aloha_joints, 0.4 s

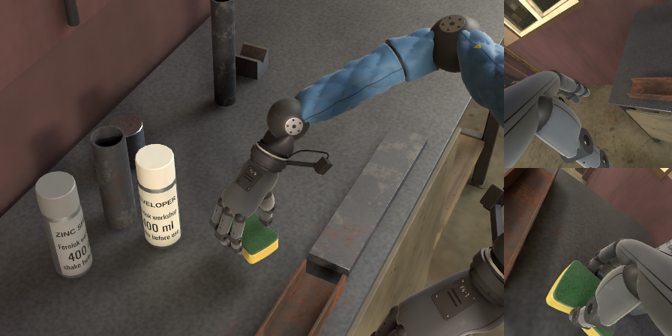R joints 47 92 -66 95 110 -37 -34, 417 -528 60, 0 0 -100, 91 42 0, 46, tips 17 14 124, 26 77 125, 6 75 125, -15 72 121. L joints 122 6 -84 109 86 -96 102, 361 -59 339, 0 0 -100, -100 0 0, 96, tips 17 13 122, 29 -106 124, 6 -107 125, -18 -107 121. Torso joints 552. Camera 681 365 1097, -21 -70 -69, -96 29 0
[2.133, 0.110, -1.474, 1.899, 1.508, -1.683, 1.783, 1.00, 0.017, 0.013, 0.122, 0.029, -0.106, 0.124, 0.006, -0.107, 0.125, -0.018, -0.107, 0.121, 0.818, 1.604, -1.144, 1.666, 1.923, -0.648, -0.593, 0.48, 0.017, 0.014, 0.124, 0.026, 0.077, 0.125, 0.006, 0.075, 0.125, -0.015, 0.072, 0.121, 0.552]

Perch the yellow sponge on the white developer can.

[2.133, 0.110, -1.474, 1.899, 1.508, -1.683, 1.783, 1.00, 0.017, 0.013, 0.122, 0.029, -0.106, 0.124, 0.006, -0.107, 0.125, -0.018, -0.107, 0.121, 0.934, 1.640, -0.962, 1.704, 1.844, -0.924, -0.401, 0.32, 0.017, 0.021, 0.123, 0.026, 0.074, 0.125, 0.006, 0.073, 0.124, -0.015, 0.069, 0.121, 0.552]
